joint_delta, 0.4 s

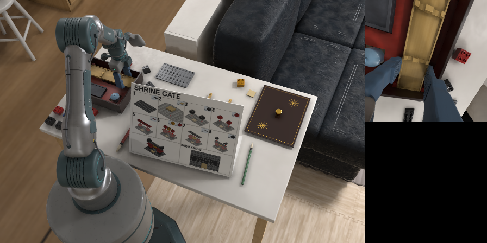R joints 0 44 98 -3 32 113, 619 2 43, 11 -4 -99, 93 -35 11, 54. Torso joints 113. Base. Camera -528 -422 1376, 56 10 -82, 7 -100 -7

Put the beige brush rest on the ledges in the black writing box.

R501500498506499494515 B500500500
